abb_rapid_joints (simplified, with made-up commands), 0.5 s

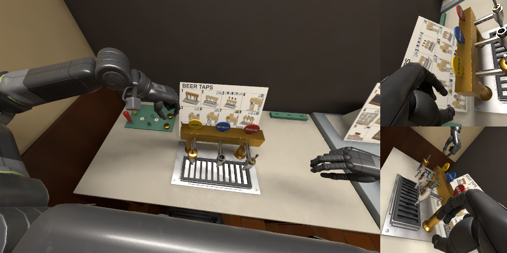R joints 107 114 -112 111 142 -71 -84, 251 -387 222, 14 38 -91, 31 86 41, 26, tips 15 26 124, 24 67 126, 7 68 126, -10 40 66, -21 39 60. L joints 96 58 -86 126 89 -59 9, 380 122 280, 4 2 -100, -50 87 0, 11, tips 15 -28 124, 15 -66 126, 6 -43 74, -10 -40 66, -22 -39 59. Torso joints 325. Base. Head 7 52. Camera 74 7 628, 60 7 -80, 12 -99 0
T_ROB_R: MoveAbsJ [107.3,114.1,-112.3,111.5,141.8,-71.2,-84.5], v10, fine, tool0;
T_ROB_R: g_MoveTo 26.3;
T_ROB_R: Set_thumb [15.1,26.1,124.2];
T_ROB_R: Set_index [23.7,67.0,125.6];
T_ROB_R: Set_middle [6.6,67.7,125.6];
T_ROB_R: Set_ring [-10.3,40.2,65.7];
T_ROB_R: Set_little [-21.1,39.0,59.6];
T_ROB_L: MoveAbsJ [96.4,58.0,-85.9,126.0,89.2,-58.7,9.5], v10, fine, tool0;
T_ROB_L: g_MoveTo 11.5;
T_ROB_L: Set_thumb [15.2,-28.1,124.3];
T_ROB_L: Set_index [15.3,-65.8,125.7];
T_ROB_L: Set_middle [6.4,-43.3,74.1];
T_ROB_L: Set_ring [-10.0,-39.9,65.9];
T_ROB_L: Set_little [-21.6,-39.2,59.1];
Set_torso [324.7];
Set_base [0.0,0.0,0.0];
Set_head [6.8,51.7];

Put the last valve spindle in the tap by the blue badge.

T_ROB_R: g_MoveTo 26.4;
T_ROB_R: Set_thumb [15.0,25.3,124.2];
T_ROB_R: Set_index [23.7,66.4,125.6];
T_ROB_R: Set_middle [6.6,67.8,125.6];
T_ROB_R: Set_ring [-10.3,40.1,65.6];
T_ROB_R: Set_little [-20.9,38.9,59.6];
T_ROB_L: MoveAbsJ [91.7,63.0,-87.9,119.3,81.7,-56.2,15.2], v200, fine, tool0;
T_ROB_L: Set_thumb [15.4,-28.2,124.4];
T_ROB_L: Set_index [14.7,-65.8,125.7];
T_ROB_L: Set_middle [6.3,-43.4,74.3];
T_ROB_L: Set_little [-21.4,-39.3,59.2];
Set_head [6.7,51.7];
